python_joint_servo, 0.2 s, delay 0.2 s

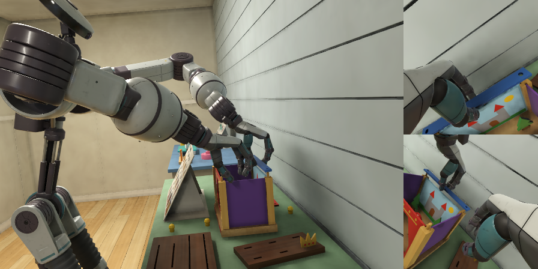R joints 103 70 -113 128 19 -36 72, 612 -217 1005, 28 12 -95, 87 39 30, 27, tips 22 34 153, 30 81 155, 6 81 154. L joints 116 26 -123 104 -134 57 -81, 741 4 993, 7 -1 -100, -100 3 -7, 18, tips 22 -34 154, 30 -73 155, 6 -74 154. Torso joints 537. Base. Camera 474 -1225 1252, 4 99 -11, 100 -5 -9
right.servo_j([1.798, 1.227, -1.979, 2.233, 0.333, -0.632, 1.262])
right.gripper.move(0.027)
right.move_thumb(0.022, 0.034, 0.153)
right.move_index(0.030, 0.081, 0.155)
right.move_middle(0.006, 0.081, 0.154)
left.servo_j([2.018, 0.449, -2.147, 1.813, -2.340, 0.987, -1.421])
left.gripper.move(0.018)
left.move_thumb(0.022, -0.034, 0.154)
left.move_index(0.030, -0.073, 0.155)
left.move_middle(0.006, -0.074, 0.154)
torso.move(0.537)
base.move(0.000, 0.000, 0.000)

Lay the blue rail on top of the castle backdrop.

right.move_index(0.030, 0.082, 0.154)
left.servo_j([2.009, 0.445, -2.147, 1.808, -2.348, 0.987, -1.416])
left.gripper.move(0.004)
left.move_thumb(0.025, -0.053, 0.149)
left.move_index(0.029, -0.058, 0.149)
left.move_middle(0.006, -0.069, 0.153)
